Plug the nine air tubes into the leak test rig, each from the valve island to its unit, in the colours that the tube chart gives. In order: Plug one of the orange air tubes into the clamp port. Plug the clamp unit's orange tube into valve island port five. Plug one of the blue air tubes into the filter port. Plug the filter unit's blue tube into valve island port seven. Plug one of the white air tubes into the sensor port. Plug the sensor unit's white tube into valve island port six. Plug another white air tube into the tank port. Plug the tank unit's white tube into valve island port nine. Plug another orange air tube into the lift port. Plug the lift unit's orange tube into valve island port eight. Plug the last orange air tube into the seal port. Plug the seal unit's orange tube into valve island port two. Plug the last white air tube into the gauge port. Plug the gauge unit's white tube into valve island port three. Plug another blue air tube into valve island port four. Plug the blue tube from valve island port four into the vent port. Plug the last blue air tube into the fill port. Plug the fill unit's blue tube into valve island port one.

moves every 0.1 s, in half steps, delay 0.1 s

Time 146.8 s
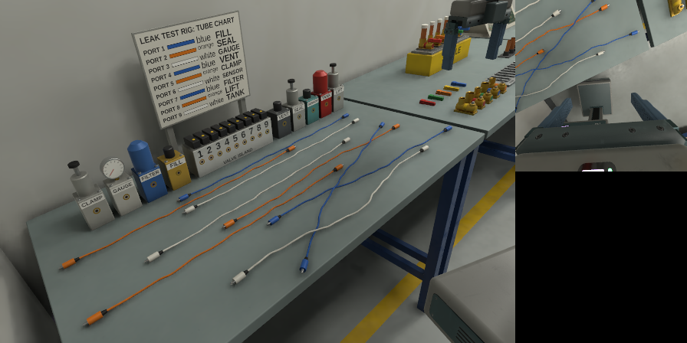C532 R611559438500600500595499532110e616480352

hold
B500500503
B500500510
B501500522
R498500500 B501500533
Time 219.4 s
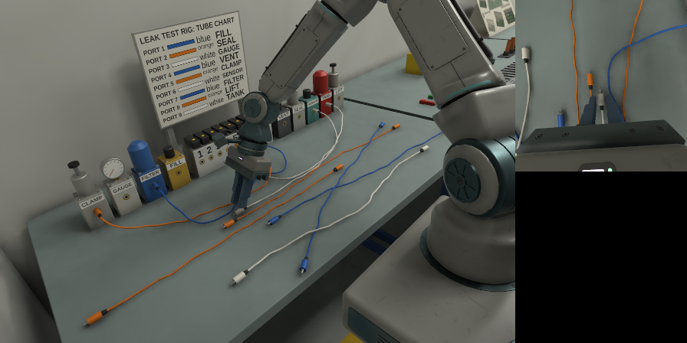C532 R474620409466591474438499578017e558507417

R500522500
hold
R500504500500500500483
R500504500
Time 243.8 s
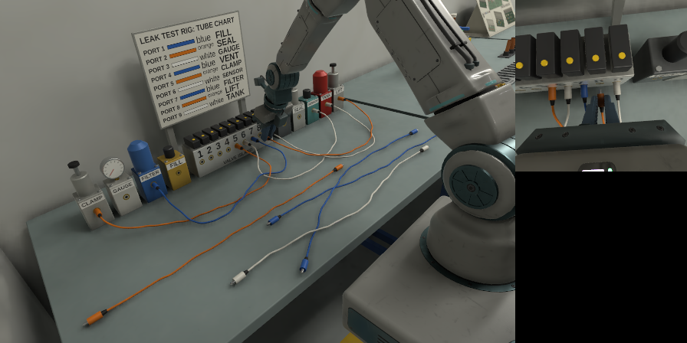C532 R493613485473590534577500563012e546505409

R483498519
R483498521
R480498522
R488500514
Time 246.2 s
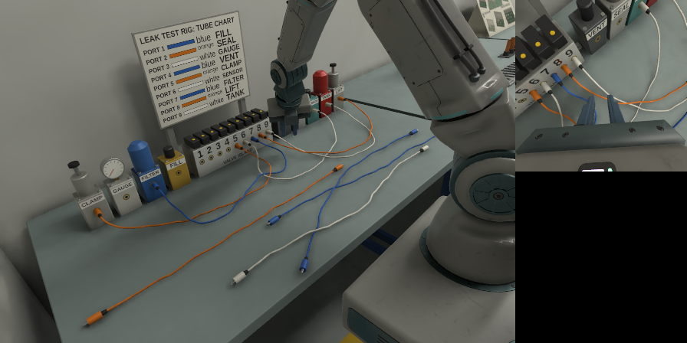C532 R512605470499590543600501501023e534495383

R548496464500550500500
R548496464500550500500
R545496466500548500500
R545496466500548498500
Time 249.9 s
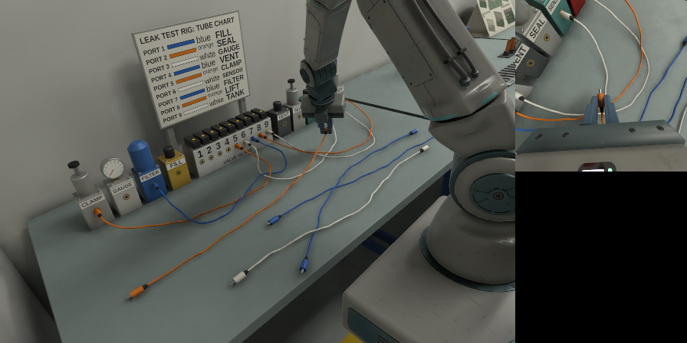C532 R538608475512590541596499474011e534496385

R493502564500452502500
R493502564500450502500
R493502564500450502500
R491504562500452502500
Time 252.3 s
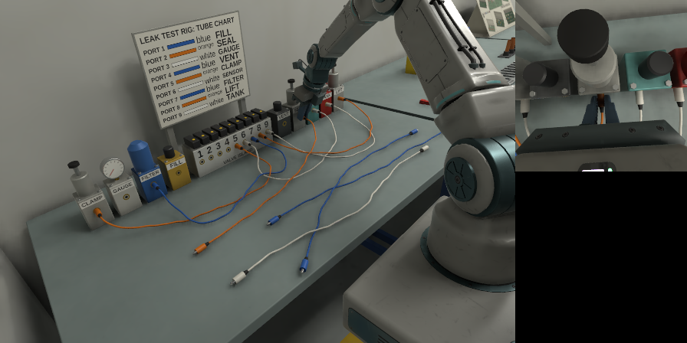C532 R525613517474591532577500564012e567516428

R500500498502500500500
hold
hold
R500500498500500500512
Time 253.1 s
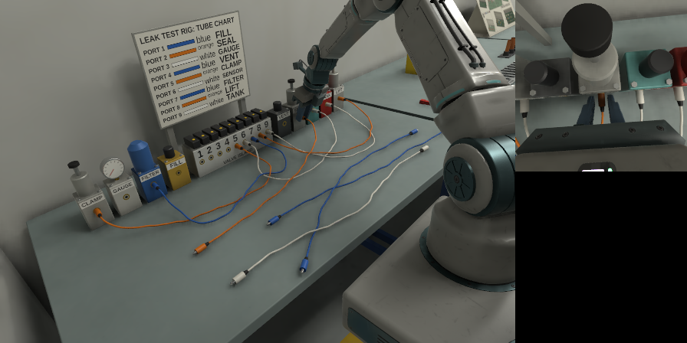C532 R524614516474591533577499564023e568515427

R513472480500498500500
R505464454500490500500
R483470424500478500500
R463482405500468500500
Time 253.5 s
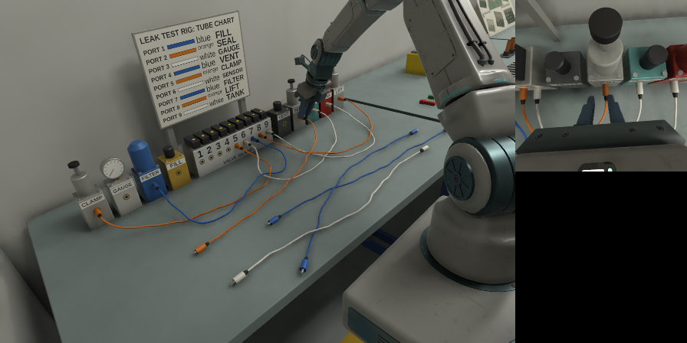C532 R525608509472590532574499568023e570510423

R449490395500462500500
R443494394498460500500
R441496393498460500500
R443498394498460500500
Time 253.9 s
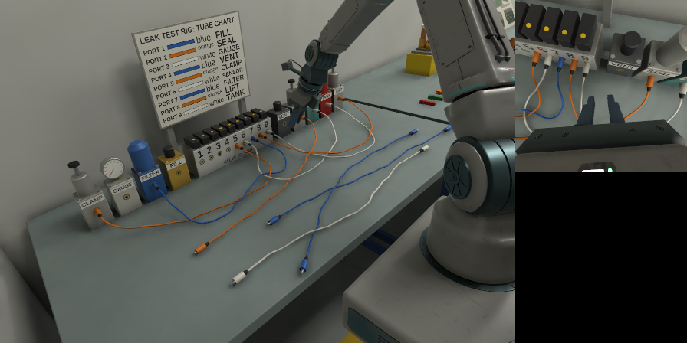C532 R514606486464591523552499586023e573502415

R443496394500460500500
R443496394500460502500
R443496394498460501500
R443496396498458500500
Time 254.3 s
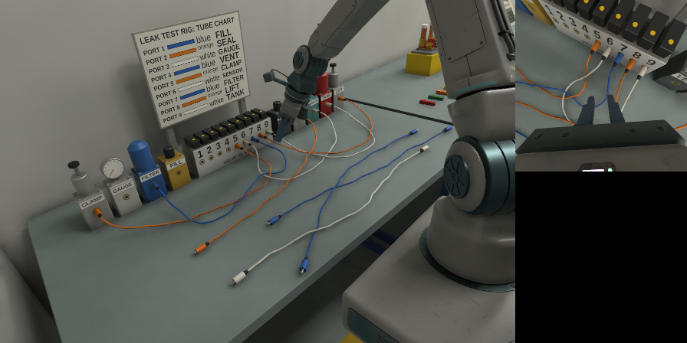C532 R501606463459591511524499597023e574498410

R441496393500458500500
R441498393500460500500
R443496394498460500500
R443496394498460500500
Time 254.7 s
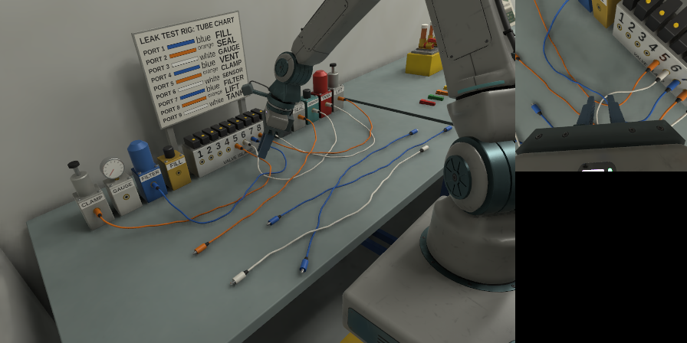C532 R488605440458591498493499600023e571496407

R443496396500460500500
R443496394500460500500
R443498394498460500500
R443498394498460501500
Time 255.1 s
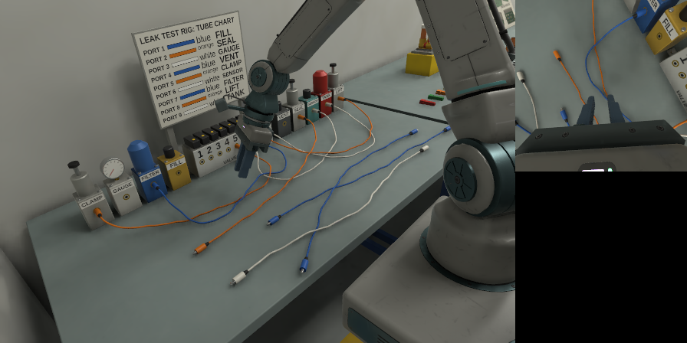C532 R476604417461591486463499593023e564496405

R443496394500460502500
R443500396500462500500
R446510400500464500500
R453530415500472500500
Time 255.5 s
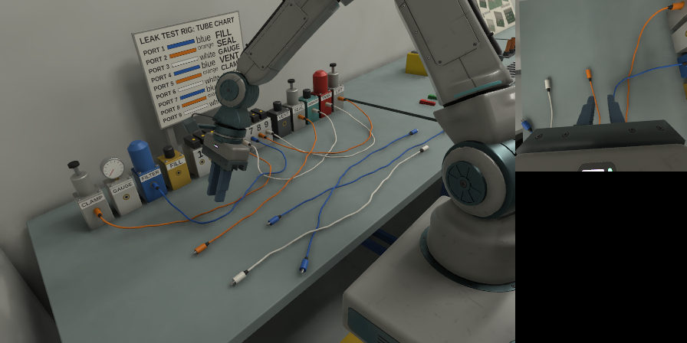C532 R463604394467591475438499578023e554498405

R462552435500484502500
R474560455498492501500
R484550472
R491530486
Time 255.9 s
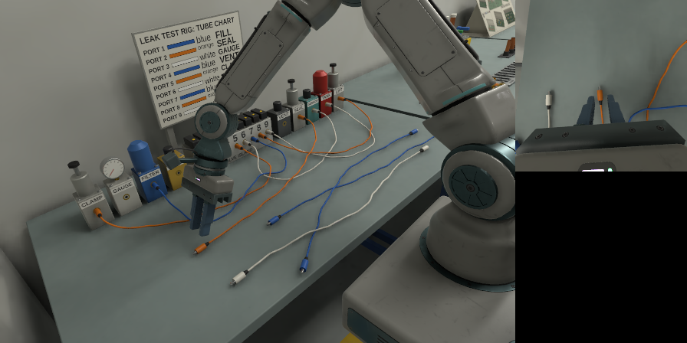C532 R455615381470591470429500570023e541505406

R498512493
R500502500
hold
hold
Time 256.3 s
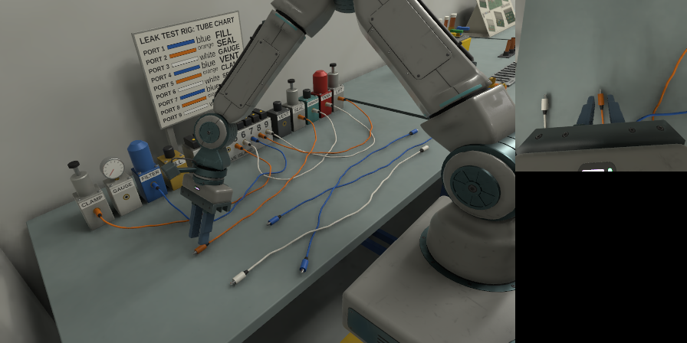C532 R454618380470591470429499570023e537507406

R500516498
R502530499
R502530500
R501520502
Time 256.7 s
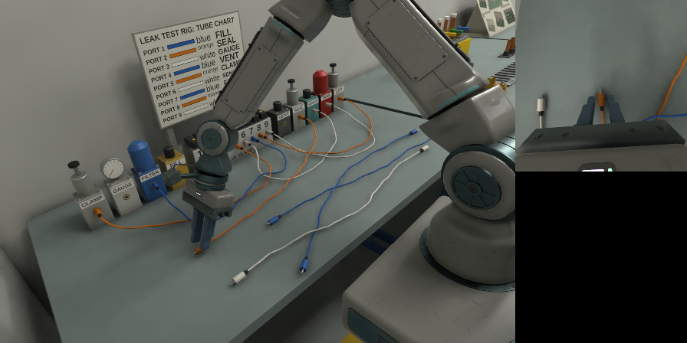C532 R455622380470591470429500570023e536509407

R500510500
R500506498501500502477
hold
R500500500500500500500
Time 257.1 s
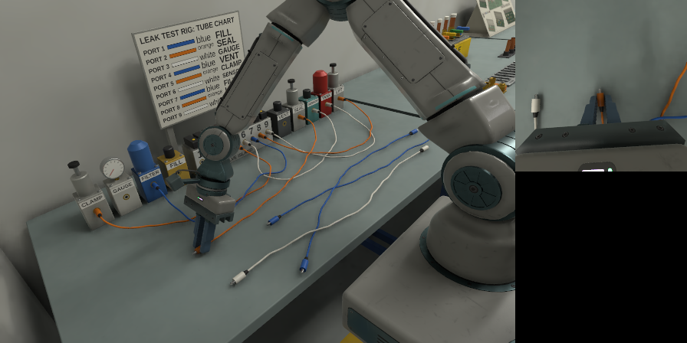C532 R455624380469590471429498570012e535510408

hold
R500496502
R502476507
R503454515500502500500
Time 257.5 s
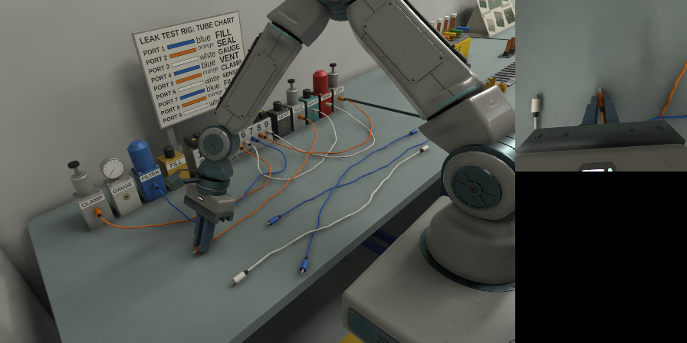C532 R455623380469590470429499570012e535510408

R503432532500508500500
R503422548500516500500
R507444563500532500500
R509476572498544500500
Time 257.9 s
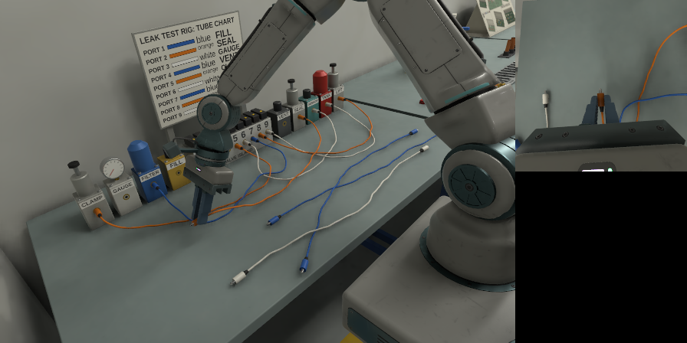C532 R455609388466590474436498577012e543503406

R508496576498550500500
R510500577500552500500
R513502575502552500500
R511504573502550500500
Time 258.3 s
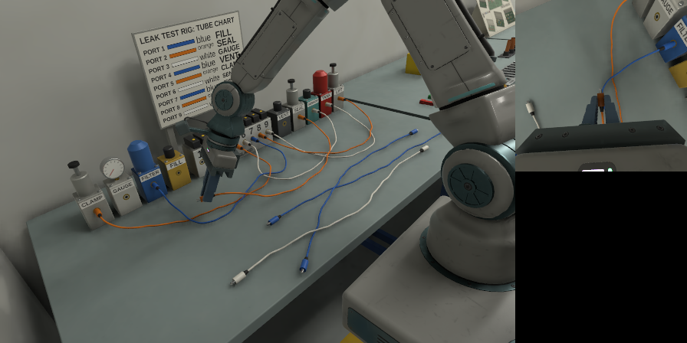C532 R458608405459590487469499595012e548499402

R511504573500550500500
R511502575500550498500
R511502575500552498500
R511504573500552500500
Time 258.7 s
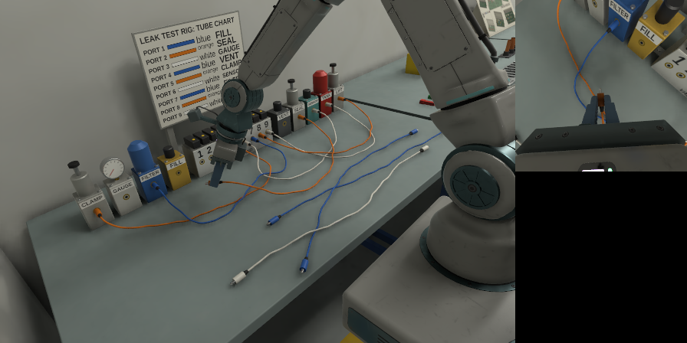C532 R461608421457590503507500600012e546496397

R513504575502550500500
R511502575502550500500
R507504572500552500500
R503508571500550498500
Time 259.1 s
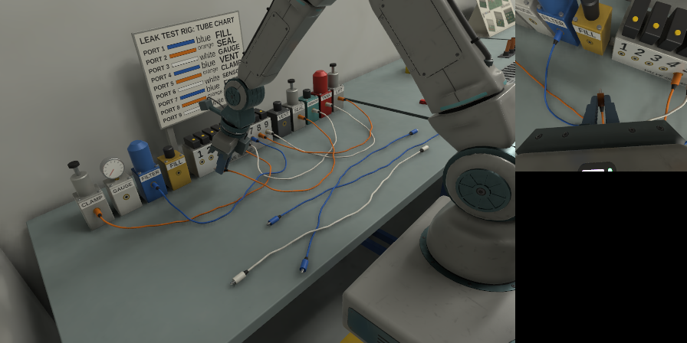C532 R463609437461590519544500590012e541496392

R492514568502548499500
R479518561502546500500
R472518549502536500500
R473514537502522499500
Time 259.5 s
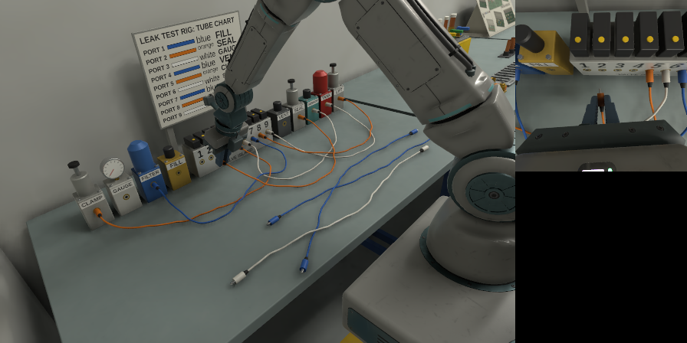C532 R460612451470590532573500569012e528501388

R483506519
R494502507500502500500
hold
hold
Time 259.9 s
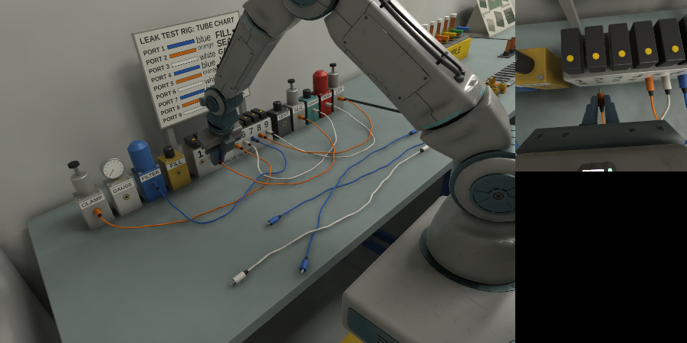C532 R457613455473590534577499563012e522506387

hold
hold
R496500507
R490500514500502502500
R485500519
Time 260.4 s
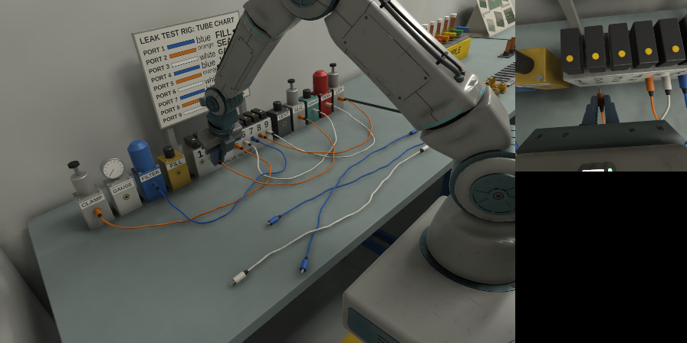C532 R457613455473590534577499564012e522506387

R485498519
R483498521
R482498522
R488500514
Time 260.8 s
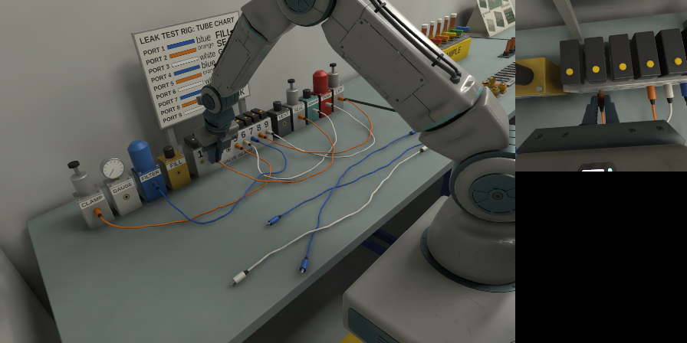C532 R455613458473591533578500563012e520509390

R500500500
R502500499
hold
hold
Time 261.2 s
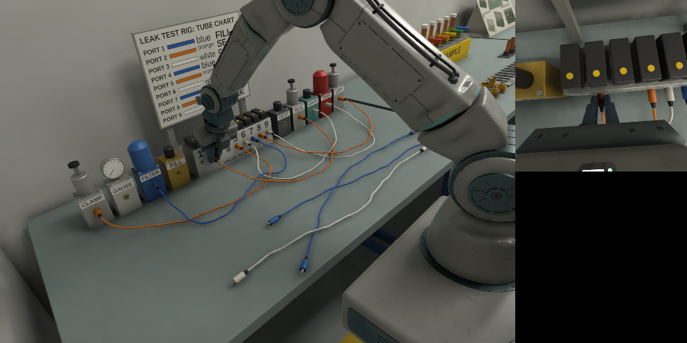C532 R454613459472590534578500563012e520509390

R502500499500500500511
hold
hold
R500498500
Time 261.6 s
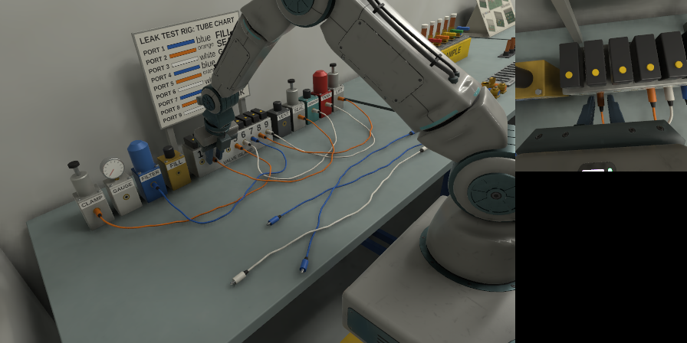C532 R454614459472590534578500563023e521508390

R504490491
R514472477500496500500
R522464450500486500500
R527470424500470500500
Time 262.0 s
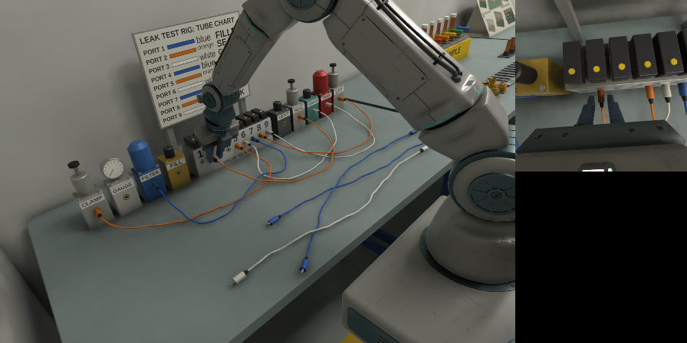C532 R456611457472590534577500564023e523506388

R526480408500456498500
R524490401499450498500
R522494400498448500500
R522496402498446500500
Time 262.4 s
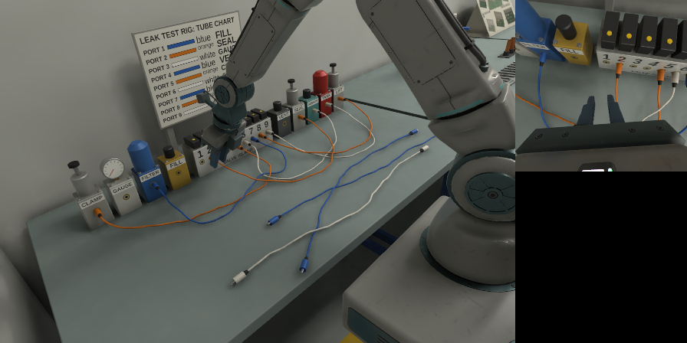C532 R461606438464590524555499583023e535496385

R522496400498446500500
R520496400498448500500
R520494402498448500500
R520496400498446500500
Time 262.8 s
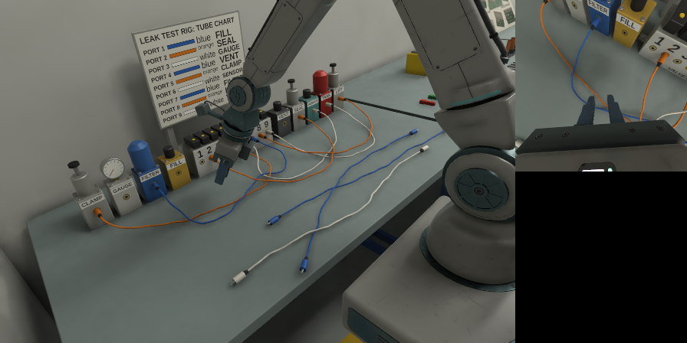C532 R465605416458590509519499598023e547491387

R520496400500446500500
R520494400500446500500
R520494400498446500500
R522496400498448500500
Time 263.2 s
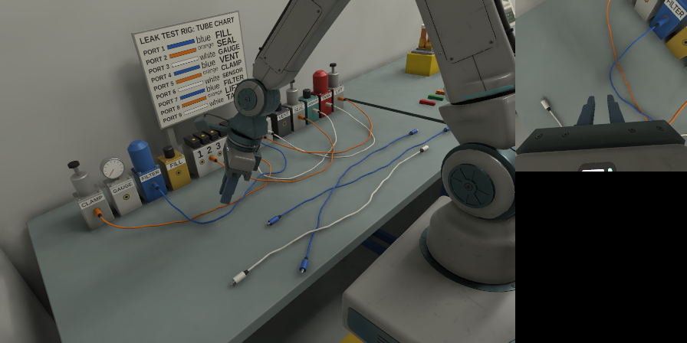C532 R470604394458591492478498598023e555489389

R520500400498448500500
R521506398498448500500
R518524408498458500500
R517550422498472500500
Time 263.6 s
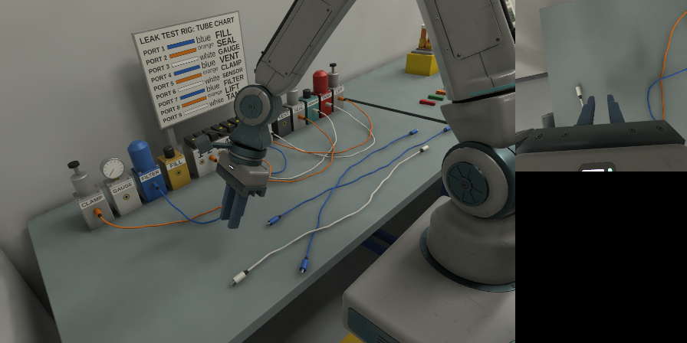C532 R474605372465591477442499582023e556489391

R512562441500486500500
R508554465500494500500
R507536481
hold
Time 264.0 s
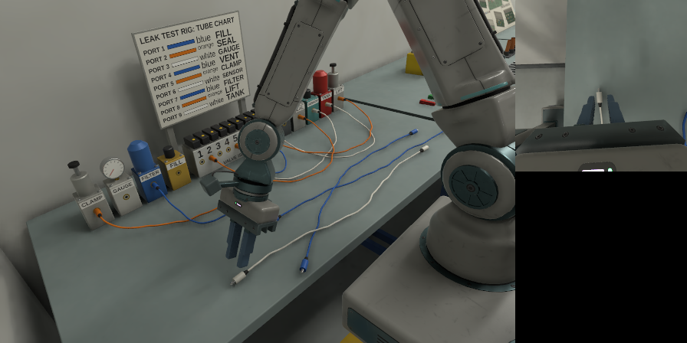C532 R477616359469591472431499573023e546494393

R500502498
hold
hold
R498516501500502502500
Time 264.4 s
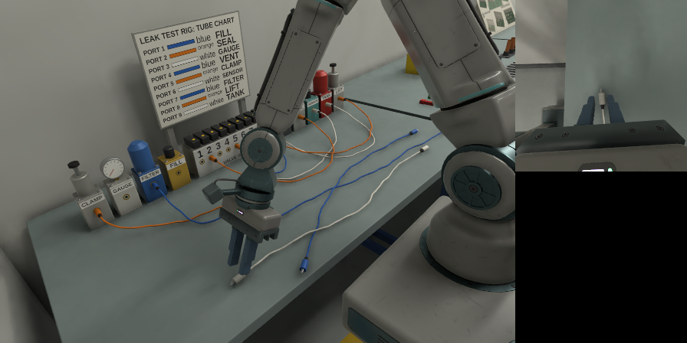C532 R477618358469591471431499573023e545495393

R498532501
R498532501
R500522500
R500510498
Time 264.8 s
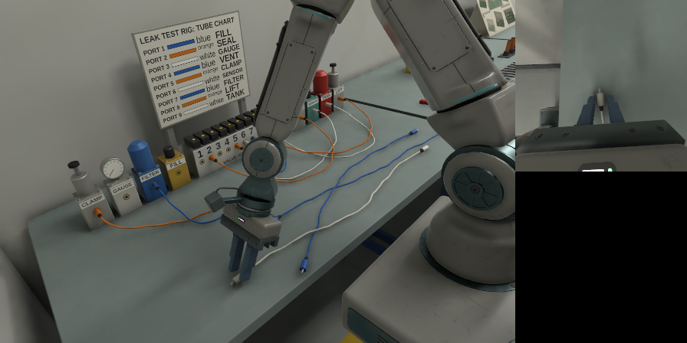C532 R476623358468590471432499573023e540498395

R500504500500502500477
hold
hold
hold
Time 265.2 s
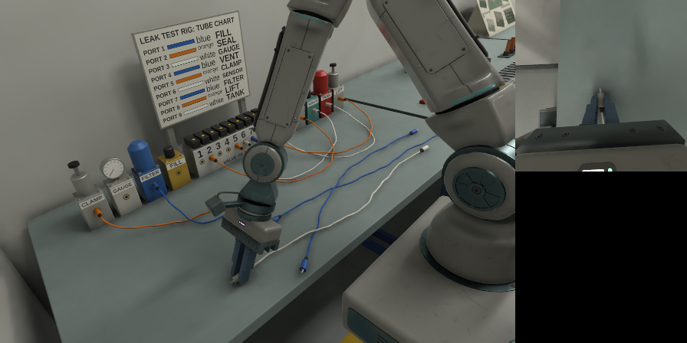C532 R476624358468590472433499574012e539498395

R500496500
R495478503
R487456509
R476432521500506500500
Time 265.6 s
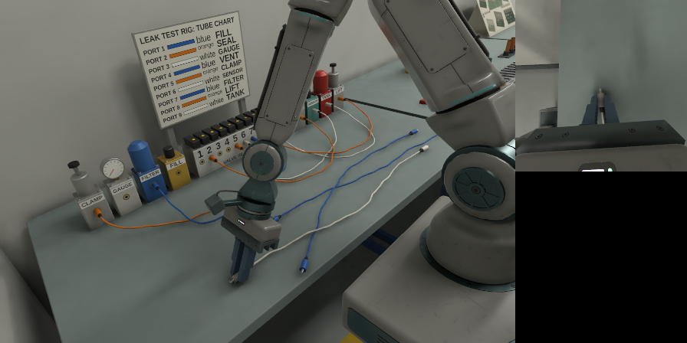C532 R476623358468590472433499574012e541497394

R462422530498514500500
R445444540498528500500
R432476551500542500500
R427494554500548500500
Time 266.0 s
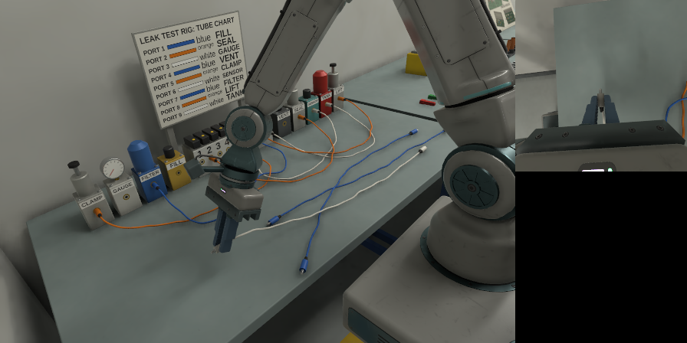C532 R468609365465590475442500581012e548492390

R427500554502550500500
R429504555502552500500
R427504554502552500500
R429504555502552500500
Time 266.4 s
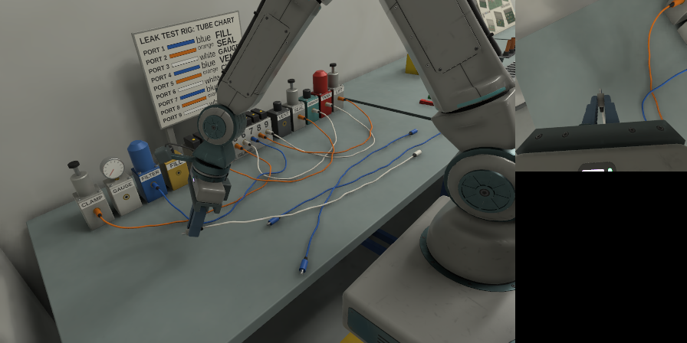C532 R452608377458590489475500597012e538493382

R429504555502550500500
R428504552502550500500
R429504555500552500500
R429504555501552502500
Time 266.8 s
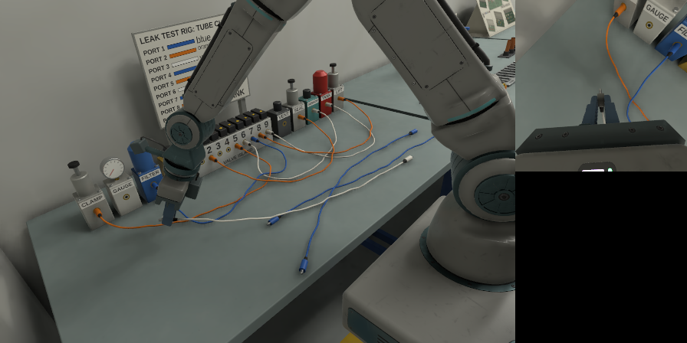C532 R437609389458590506513500599012e526497372

R429504555502550500500
R430504553502550500500
R432508553502552500500
R437516555502550500500
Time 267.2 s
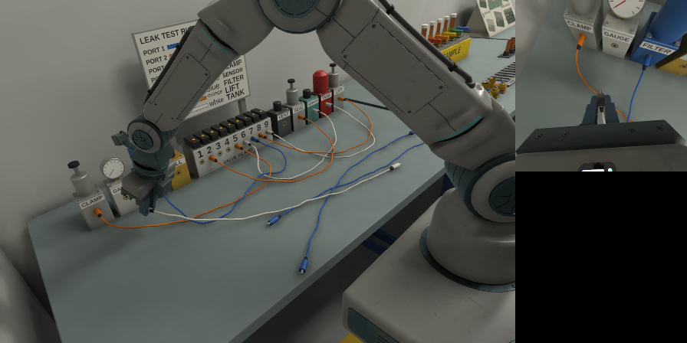C532 R422609401463590521549500587012e511507363

R446520553502546500500
R458518545501534502500
R469512536500520502500
R484506523500508500500
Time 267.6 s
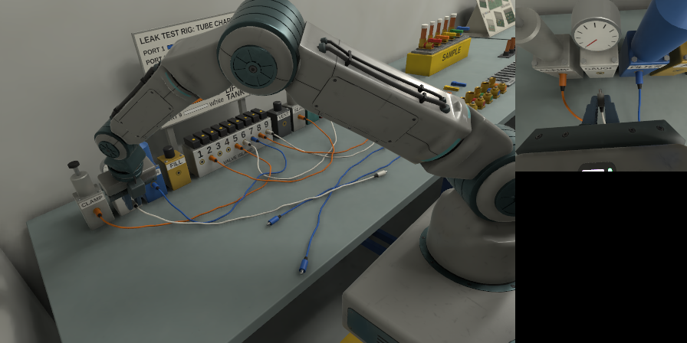C532 R410613412471590533575500566012e499523359

hold
hold
hold
R500502500
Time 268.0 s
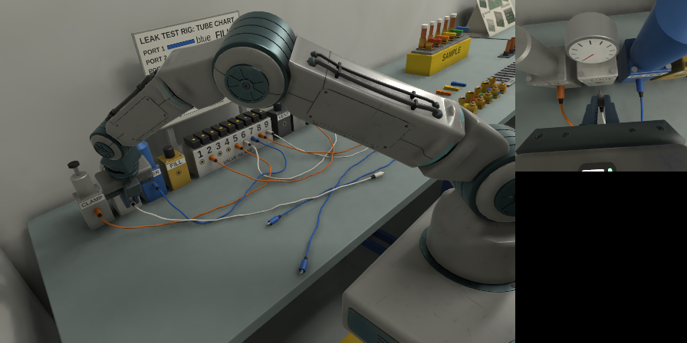C532 R408613415472590534578500563012e497526361

hold
R494500507
R488500514499500498500
R486500517
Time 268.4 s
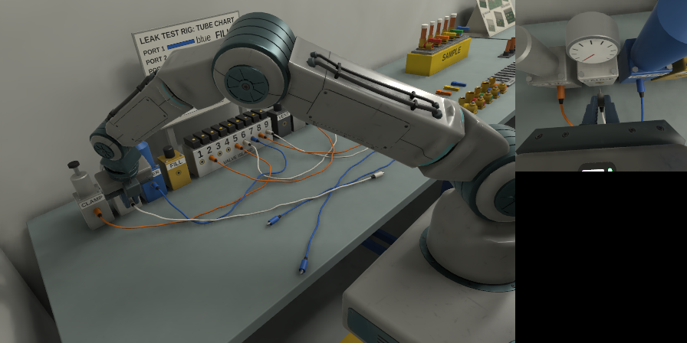C532 R407613415473590534577500563012e497527361

R486498517
R483498521
R480498522
R489500512
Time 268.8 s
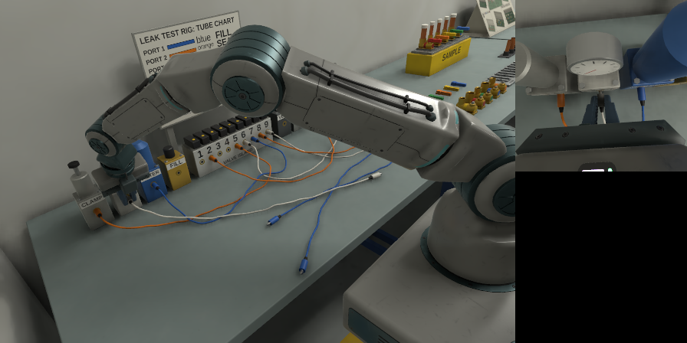C532 R405613418475591532578499563012e495531365

R501500496
R503500497
R503500497
hold
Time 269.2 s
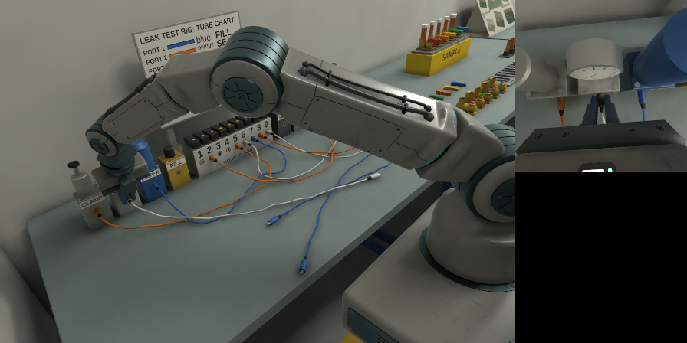C532 R404613419473591533577500563012e495531365

hold
R503500497500500500511
hold
hold
hold
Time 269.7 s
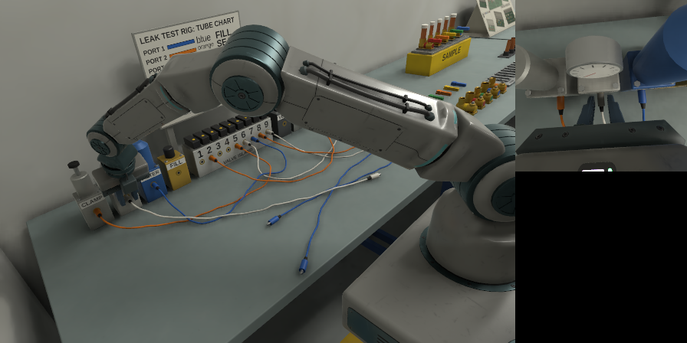C532 R404614418473590533577500563023e495530364

R502496499
R513480489
R531466481500506500500
R569466486500520500500
